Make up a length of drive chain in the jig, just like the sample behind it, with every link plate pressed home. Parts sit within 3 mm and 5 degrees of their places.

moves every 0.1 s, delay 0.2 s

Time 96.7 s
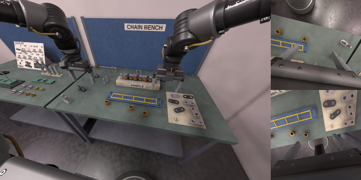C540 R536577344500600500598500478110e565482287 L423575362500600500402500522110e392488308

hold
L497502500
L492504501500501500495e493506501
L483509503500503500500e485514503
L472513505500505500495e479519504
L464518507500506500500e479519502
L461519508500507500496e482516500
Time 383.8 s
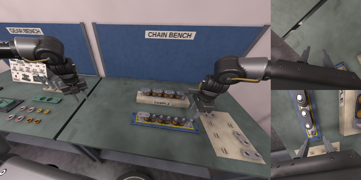C540 R587610330501600502514498599046e625519284 L418597347500600500586500551039e370514311

R548511515508494499500e523513479
R547510515509494499500e521513479
R545510514509495499500e521518479
R542514512507496500500e520523482
R539519509505497500500
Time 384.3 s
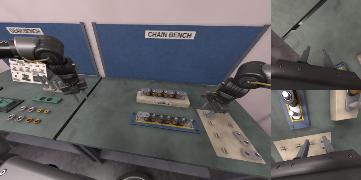C541 R613616337501599517504483598046e636526273 L418597347500600500586500550039e370514311

R532523506
R523524504
R512521503
R504516503
R500511502501500500500
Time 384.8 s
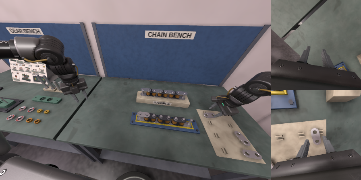C540 R627626340500598521501479598046e641535270 L418597347500600500586500551039e370514311

R500506502
R500503500
hold
hold
hold
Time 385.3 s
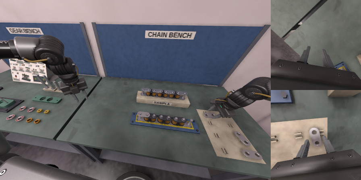C540 R628630341500598522501478598046e641537271 L418597347500600500586500551039e370514311

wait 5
R500501500
R500503501500500500497
R500506501500500500507
R500508502500501499500
R500508502
R500507502
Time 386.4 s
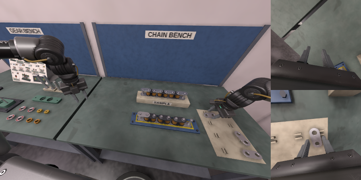C540 R628632341500598522501478598043e640539272 L418597347500600500586500550039e370514311

R500505501
R500503500
R500501500
hold
hold
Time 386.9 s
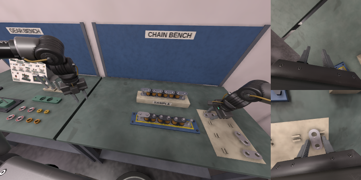C540 R628635342501598522502478598043e640540273 L418597347500600500586500551039e370514311

R500500500500500500460
R500500500500500500460
R500500500500500500460
R500500500500500500460
hold
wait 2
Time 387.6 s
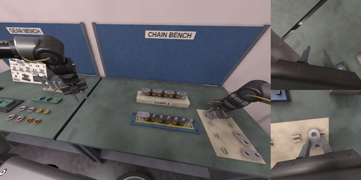C540 R628635342501598522502478598036e640540273 L418597347500600500586500550039e370514311

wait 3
R500499500
R500498500
R500496500
R500495499
R500494499
R500494500
R500494501
R499496501
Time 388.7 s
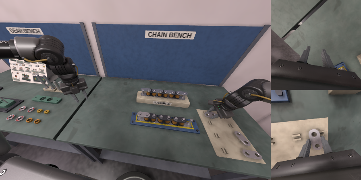C540 R628633342501598522502478598036e640539272 L418597347500600500586500551039e370514311

hold
hold
hold
R499496499
R498492499
R494486497498501500500
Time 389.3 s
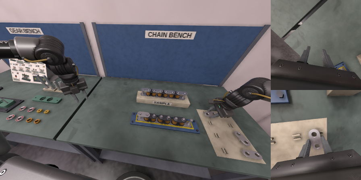C541 R627631342501598522502478598036e640538272 L418597347500600500586500550039e370514311

R490482494496502501500
R484479491493503501500e492483507
R479478488490505501500e487480512
R475476486488506500500
R473476484487506500500
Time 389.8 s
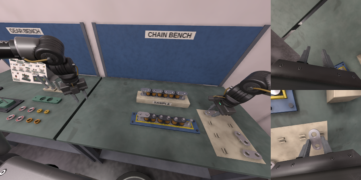C540 R620622338501599511508489599036e637532275 L418597347500600500586500551039e370514311

R472477483487506501500
R471480483488506501500
R468484487491504501500e481481514
R464489491494503500500e480482514
R461494495e482488514
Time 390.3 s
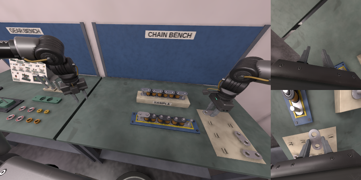C540 R605612331500600493517507598036e629523282 L418597347500600500586500550039e370514311

R459497497e484496514
R458498499e484498515
R458499499e482499515
R459498499e481498515
R459498499e480498515
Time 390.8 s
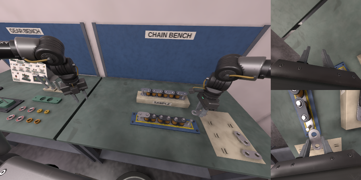C540 R587611330500600491518509598036e620520289 L418598347500600500586500551039e370514311

R459497499e479498516
R459499498e478499516
R460499498e476499515
R459498499e475499515
R459498499e473499515
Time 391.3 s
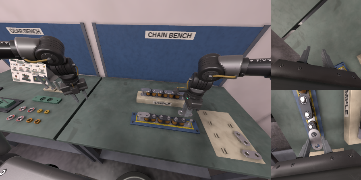C540 R564610330500600491518509598036e609519297 L418598347500600500586500551039e370514311

R460499500e473500514
R462500501e472501514
R463500502e472501513
R464502503e471502512
R466503504e472504511
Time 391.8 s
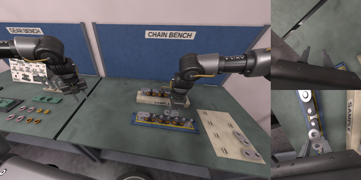C540 R544610330500600491518509598036e595519305 L418598347500600500586500550039e370514311

R471504504e475505510
R478506504e481505508
R487508502500500501500e489506505
R495509501
R499509500
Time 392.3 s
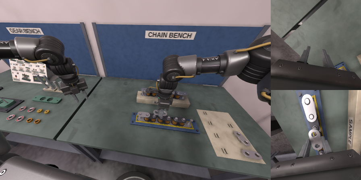C541 R533613332500600491518509598036e583522310 L418598347500600500586500551039e371514311

R500509500
R500507500
R500504500
hold
R501500499
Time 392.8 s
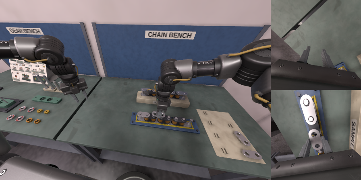C541 R532616332499600491518509598036e583524311 L418598347500600500586500551039e370514311

hold
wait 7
R500500500
R499501500
R499502500
R499502500
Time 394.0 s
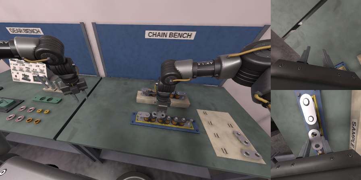C540 R533617332499600491518509598036e583525311 L418598347500600500586500550039e370514311

R500502500
R500503500500499499500
hold
R500501500
hold
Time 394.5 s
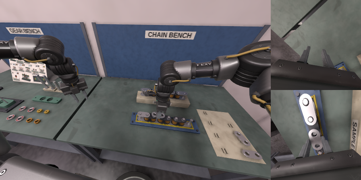C540 R532618332500600491517509598036e582526311 L418598347500600500586500551039e370514311

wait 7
R500500500
R500502500
R500503499
R500503499
R500503499
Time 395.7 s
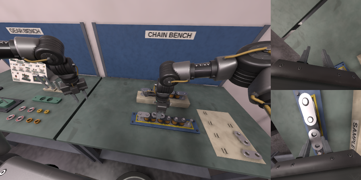C540 R532619332500600491517509598036e582526312 L418598347500600500586500551039e370514311

R500503500
R500503500
R500503500
R501503499
R501503499
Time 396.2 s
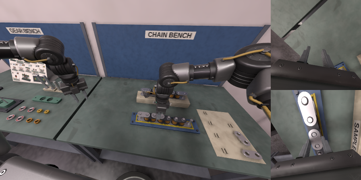C540 R532621332500600491517509598036e582527312 L418598347500600500586500551039e370514311

R501503499500500501500
R500504499
R500505499
R501506499
R501507499
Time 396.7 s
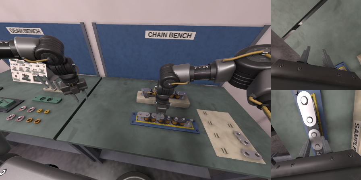C540 R532621333500600492517508598036e583528312 L418598347500600500586500550039e370514311

hold
R500508499
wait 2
R500507499499500500500
R500506499
R501504499
R501502499
R500500499
